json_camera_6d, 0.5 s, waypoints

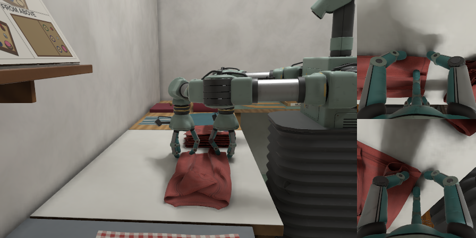R 178 124 1151, 2 98 20, 98 1 -17, 38, tips 0 -27 147, 23 13 147, -23 14 147. L 15 126 1160, 2 98 20, -43 -17 89, 50, tips 0 33 147, 29 -17 146, -28 -17 146. Base. Camera 368, -2 -98 -20
{"right": {"position": [0.178, 0.124, 1.151], "rotation": [0.172, -0.197, 0.965, 0.985, 0.012, -0.173], "gripper": 0.038, "thumb": [0.000, -0.027, 0.147], "index": [0.023, 0.013, 0.147], "middle": [-0.023, 0.014, 0.147]}, "left": {"position": [0.015, 0.126, 1.160], "rotation": [-0.903, 0.104, -0.417, -0.430, -0.170, 0.887], "gripper": 0.050, "thumb": [0.000, 0.033, 0.147], "index": [0.029, -0.017, 0.146], "middle": [-0.028, -0.017, 0.146]}, "base": [0.000, 0.000, 0.000]}

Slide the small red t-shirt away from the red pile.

{"right": {"position": [0.177, 0.126, 1.152], "rotation": [0.163, -0.196, 0.967, 0.986, 0.011, -0.164], "gripper": 0.026, "thumb": [0.000, -0.022, 0.147], "index": [0.018, 0.010, 0.147], "middle": [-0.019, 0.011, 0.147]}, "left": {"position": [0.017, 0.128, 1.161], "rotation": [-0.903, 0.096, -0.419, -0.430, -0.169, 0.887], "gripper": 0.040, "thumb": [0.000, 0.028, 0.147], "index": [0.025, -0.015, 0.146], "middle": [-0.024, -0.014, 0.146]}, "base": [0.000, 0.000, 0.000]}
